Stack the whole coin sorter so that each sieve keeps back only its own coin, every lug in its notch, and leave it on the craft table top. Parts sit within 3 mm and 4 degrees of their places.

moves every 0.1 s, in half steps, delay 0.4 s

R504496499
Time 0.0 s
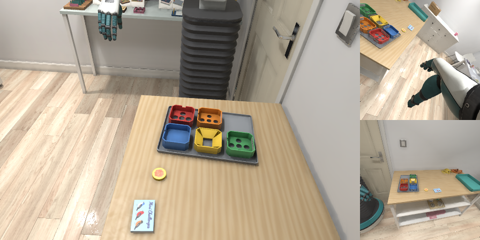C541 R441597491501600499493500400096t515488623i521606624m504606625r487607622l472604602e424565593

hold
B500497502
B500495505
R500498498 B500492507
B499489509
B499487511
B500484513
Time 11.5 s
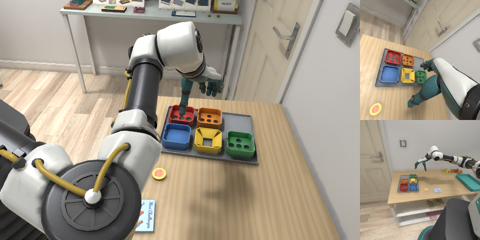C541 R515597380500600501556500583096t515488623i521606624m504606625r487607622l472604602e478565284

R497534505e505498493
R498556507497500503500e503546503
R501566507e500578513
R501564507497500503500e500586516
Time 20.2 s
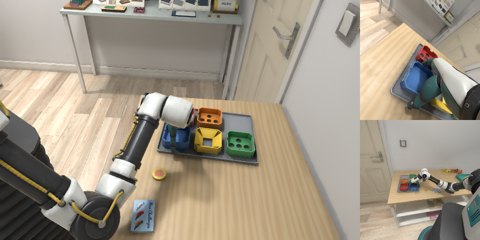C541 R503650399500600501512499599096t515485621i521611621m504609624r487610620l472607600e457625312

Ri500496502
hold
Ri500494502
Rt500502502m500495502r500495502l500494504
Rt500503502i500497501
Rt500504502i500498501m500496501r500496501
Rt500505502m500501500r500499500l500497502
Rt500504501i500499500l500497502
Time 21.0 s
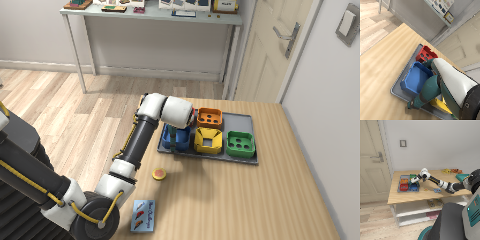C541 R503650399500600501512499599096t515485621i521610622m504609624r487610620l472607600e457625312

Rt500503501l500496502
R498498499t500506501l500496502
R498498499t500506500
Ri500501500l501497501
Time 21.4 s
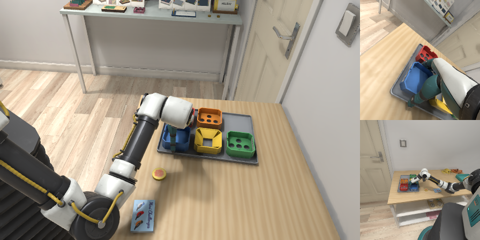C541 R503650399500600501512499599096t515489623i521609623m504607625r487606621l472601604e457625312

Rt500503500l501496502
Rt500505500l500497501
Rt500505500i500499500l500499501
Rt500504500l500498501
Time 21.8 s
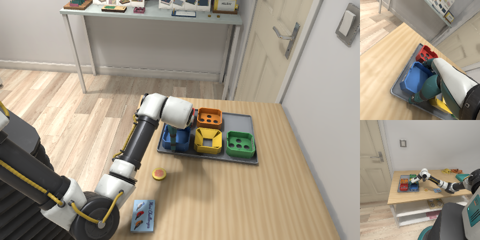C541 R503650399500600501512499599096t515496625i521609622m504608625r487607621l472597606e457625312

Rt500501500i500497501m500499500r500499501l500499500
Rt500513500i500492503m500495501r500497501l500506497
Rt501526499i500486504m500492501r500496501
Rt502534497i500482505m500490502r500496501
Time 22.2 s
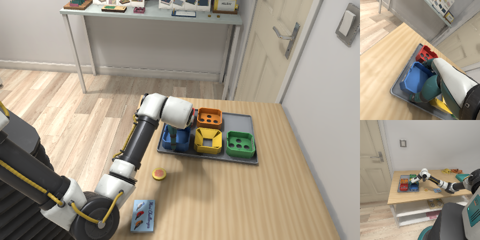C541 R503650399500600501512499599092t515502624i521610622m504608625r487606621l472596607e457625312

Rm500490501r500495501
Rt502539493i499476505m500483500l500496502
hold
Rm500485500
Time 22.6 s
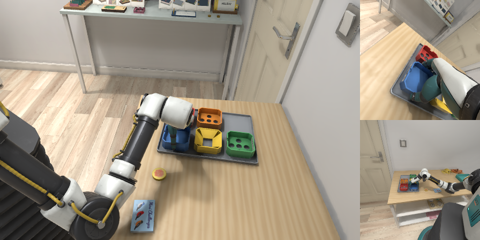C541 R503650399500600501512499599088t515503624i521608623m504606625r487606622l472598606e457625312

hold
R496482499
R494456500
R504428493
R525418475501502498500t501540494i500479504
R554432452500506500500
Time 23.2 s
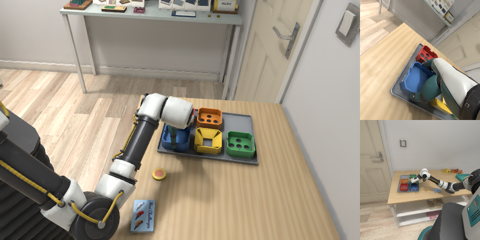C541 R503650399500600501512499599087t516503624i521606624m504604625r487605622l472596607e457625312

R579462436500508500500
R591488427500510500500
R596496426500510500500
R596494424500510500500
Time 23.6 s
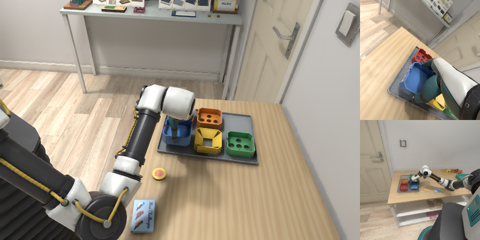C541 R505640397500600501513499599087t515503624i521605624m504604625r487604622l472596607e463619309

R595492421500510500500
R593492421501510498500i500481504
R593494421501512498500
R595496419501512498500
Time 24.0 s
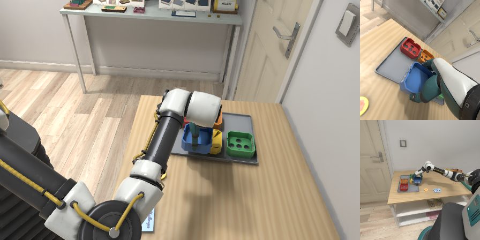C541 R524636381500600501519499598086t515502624i521605624m504603625r487604622l472596607e475596291

R595496419501512498500
R585510429500510500500
R565532447
R539552469
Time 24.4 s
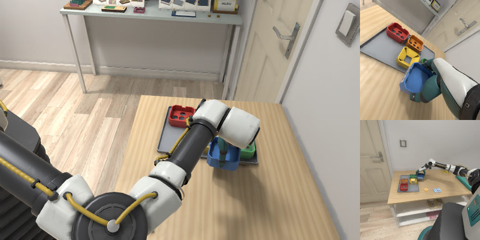C541 R541636367500600501526499597086t515503624i521605624m504604625r487604622l472596607e478587288

R516556486
R501542496499502498500
R494518498
hold
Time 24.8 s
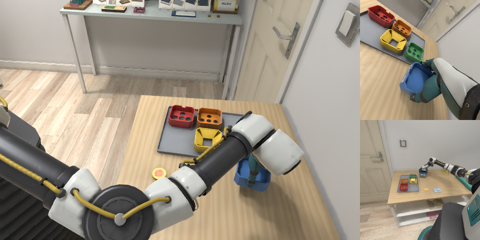C541 R560640352499600502532498595086t515503624i521605624m504604625r487604622l472596607e480592298

hold
Ri499482504m501486501
hold
hold
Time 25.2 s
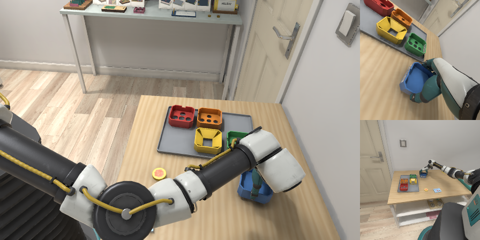C541 R561648351500600502533499594087t515503624i521605624m504603625r487604622l472596607e479595300

R496494499
hold
R496496499
R498502501502498501500
R498510501503498503500
R498512501
R496508499
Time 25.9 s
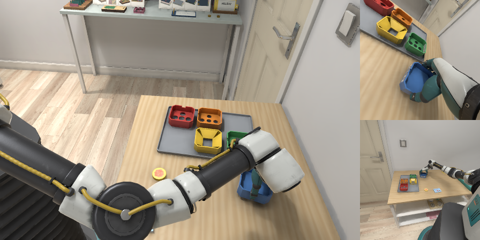C541 R561648351500600501533499594087t516503624i521606624m504604625r487604622l472596607e479595300

hold
R495496497
hold
hold
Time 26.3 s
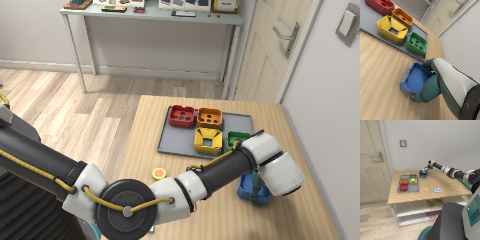C541 R561650352498600503532498595087t515503624i521606624m504604625r487604622l472596607e479596303

hold
R496498499t500521499i500491503m500493501r500498500
Rt500499500i500499500m500499500r500499500
Rt500498500i500502499m500502500r500502500l500502499
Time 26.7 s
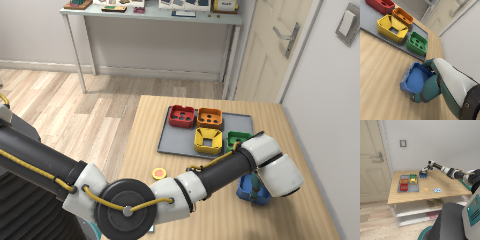C541 R561651352499600503532498595087t515503624i521606624m504604625r487604622l472596607e479596303

Rt500497500i500503498m500504499r500505499l500504498
Rt500487499i500511493m500510495r500511495l500511494
Rt500482496i500512492m500510495r500508496l500511493
Rt500488497i500506497m500503499r500501499l500506497
Ri500498502m500496503r500496502l499503498
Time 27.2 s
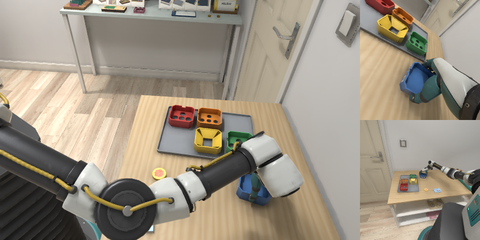C541 R561651352499600503532498595092t516500624i521608623m504606625r487606621l472597606e479596303

Ri500492505
Rt500501500i500491505
R496480499
R498454501
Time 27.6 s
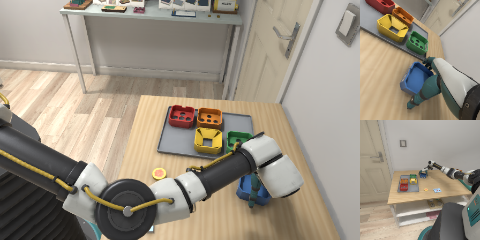C541 R561651351499600503532498595096t515484621i521619616m504614622r487613618l473606601e479596303

R494430509
R487420526500498500500
R474434551500496500500
R464464582500494500500
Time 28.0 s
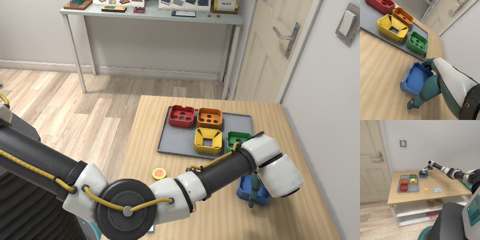C541 R561650352499600503532498595096t515485621i521609622m504610624r487610620l472608600e480595302

R456490604498492499500
R456498613498492499500
R455498617501490498500
R457496617501490498500
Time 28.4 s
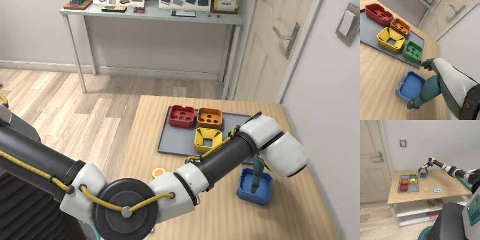C541 R559637358499600503530498595096t515485621i521609622m504610624r487610620l472608600e480594302

R458496615500492500500
R457492611498492499500
R457492609498492499500
R458492607499492498500
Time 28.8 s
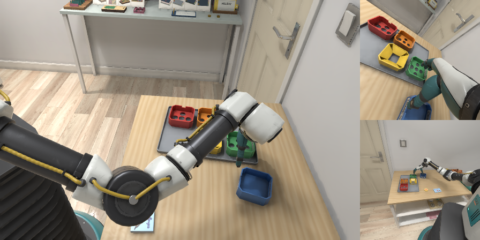C541 R551637381499600502525498597096t515485621i521609622m504610624r487610620l472608600e478603319

R459492611501492498500
R459492611501492498500
R462500598500492500500
R469516573
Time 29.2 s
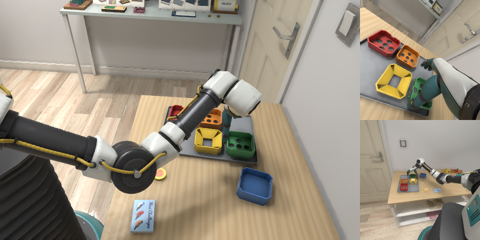C541 R543636403499600501519499598096t515485621i521609622m504610624r487610620l472608600e474607340

R481522541501498498500
R490512516501498498500
R496500501
hold
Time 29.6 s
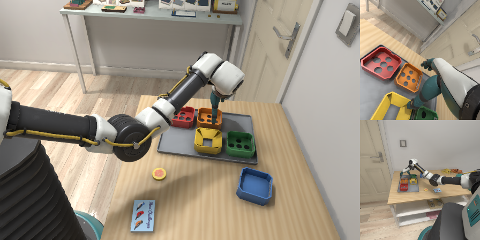C541 R537636422499600501514499599096t515485621i521609622m504610624r487610620l472608600e471605355

hold
hold
R498508499
R499522498
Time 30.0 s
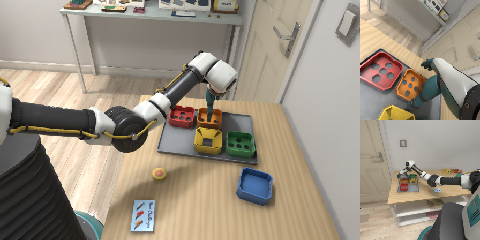C541 R535639427500600501513499599096t515485621i521609622m504610624r487610620l472608600e468605359

R496534499
R496534501
R496532501
R496528499
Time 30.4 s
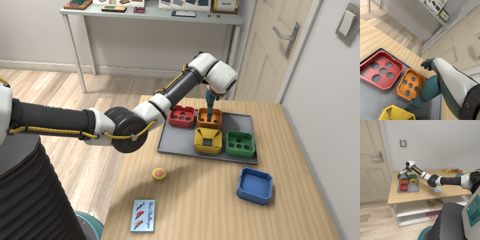C541 R535642427500600501513499599096t515485621i521609622m504610624r487610620l472608600e468605359

R496516499
hold
R498496499
hold
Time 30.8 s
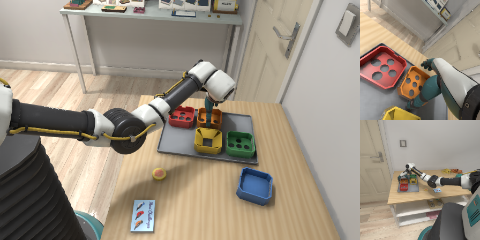C541 R535649427500600501513499599096t515485621i521609622m504610624r487610620l472608600e467606359

hold
Rt500504502i500496502m500494501r500495502l500495503
hold
Ri500496502m500495501
Rt500504501i500497501m500494500r500494500
Ri500497501m500494500
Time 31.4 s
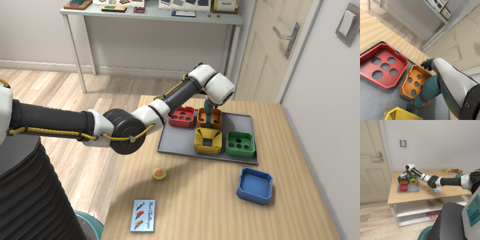C541 R535650427500600501513499599096t515485621i521609622m504610624r487610620l472608600e467606359

Ri500497501m500494500r500495500l500503498
Rt499508501i500493501m500494501r500495500l500504498
Ri500494500m500494500r500494500
Rt500508502i500499500m500498500
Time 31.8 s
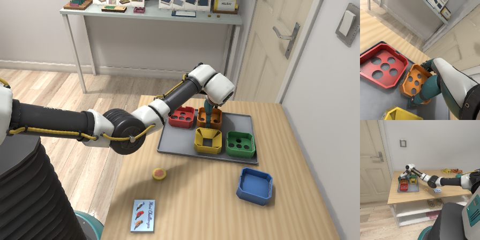C541 R535650427500600501513499599096t515490623i521603625m504601625r487602622l472603603e467606359

Rt500521503i500495502m500495500l500498501
Rt501533502i500488503m500491500r500495501l500497502
R496496499t500535501i500483503m500489500
Rm501488500
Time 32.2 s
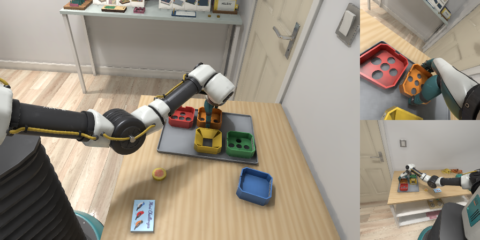C541 R535650427500600501513499599090t515493624i521599625m504597625r487596621l472607601e467606359

R496494499r501494501
R496472499l500499501
R497448495
R506422479
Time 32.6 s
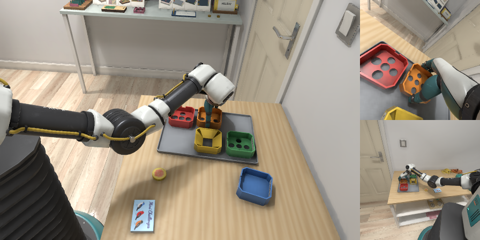C541 R535650427500600501513499599087t516496625i521600626m503598625r487597622l472604602e467606359

R513420458500502500500
R527442428500506500500
R535472404500510500500
R542490393500510500500
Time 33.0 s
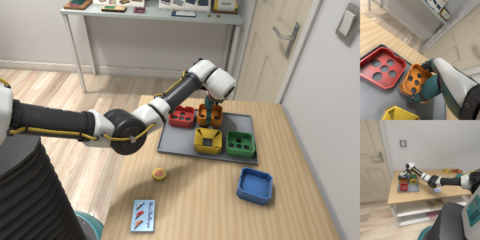C541 R535644427500600501513499599087t516496625i521599626m504598625r487597622l472603603e468606359

R542492393500508500500
R542492395500508500500
R540494393500510500500
R541496389499510502500
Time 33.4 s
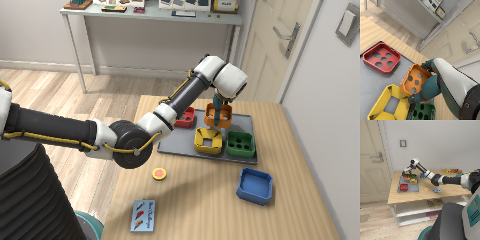C541 R541635412500600501518499598087t516496625i521599626m504598625r487597622l472603603e472606348

R541498389499510502500
R541498389500508500500
R538496392500508500500
R538494394500508500500
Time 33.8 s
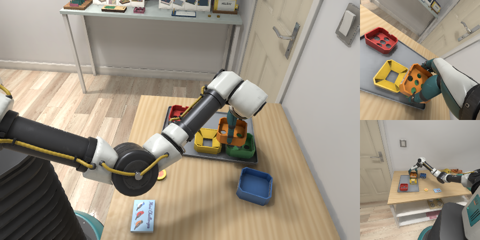C541 R549634391500600501523499597087t516496625i521599626m504598625r487597622l472603603e477605330

R534496399500510500500
R526508424
R514520452498504499500
R505518481t499533501l500501499
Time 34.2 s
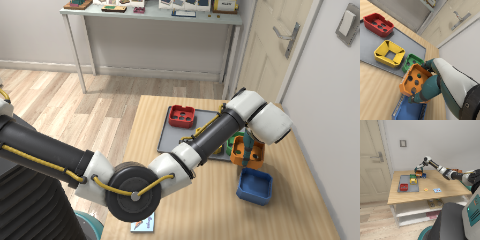C541 R559635366499600501530499596087t516496625i521599626m504598625r487597622l472603603e481596310

R500506494
hold
Rt499533500l500502499
hold
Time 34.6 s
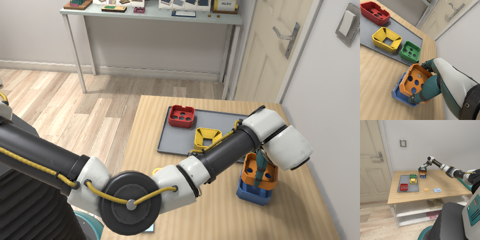C541 R563638355499600500533500594087t516496625i521599626m504598625r487597622l472603603e481593305

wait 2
R495496488497500512500
R492498482493498525500
R491502487494498521500
R490504497497498510500
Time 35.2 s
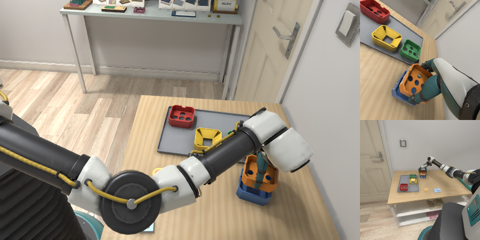C541 R563638355500600500533500594087t516496625i521599626m504598625r487598622l472605601e481593305

R493506496
R495504497500500500500
R498502501
R501500504501500498500
